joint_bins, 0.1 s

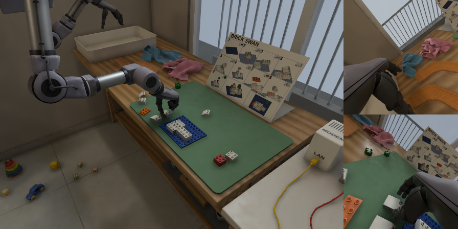R joints -21 19 108 18 -48 -1, 365 -348 45, 1 0 -100, 99 11 1, 37, tips 15 21 124, 23 73 125, 5 73 125, -11 40 66, -27 38 59. L joints -1 3 135 3 -97 3, 414 279 262, 0 0 -100, -100 0 0, 96, tips 15 12 123, 26 -105 124, 5 -106 125, -16 -106 122, -40 -102 103. Torso joints 545. Base. Camera -88 -1041 631, 46 66 -60, 82 -57 -1

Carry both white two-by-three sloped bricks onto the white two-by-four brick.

128 129 130 128 126 129 109 128 125 128 128 131 128 128 131 128 128 128 128 128 128 128 128 128 128 128 128 128 255 128 128 128 128 128 128 128 128 128 128 128 128 128 128 128 128 128 128 128
